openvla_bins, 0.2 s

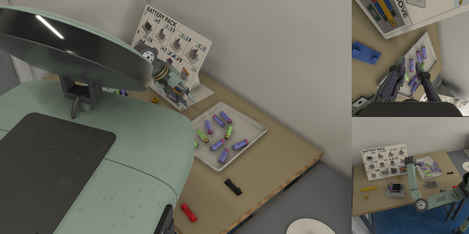R 41 -64 1304, 59 57 56, 80 -51 -32, 25. Base. Camera 925, 0 -75 -67

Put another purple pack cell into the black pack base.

164 147 108 151 149 184 53 128 128 128
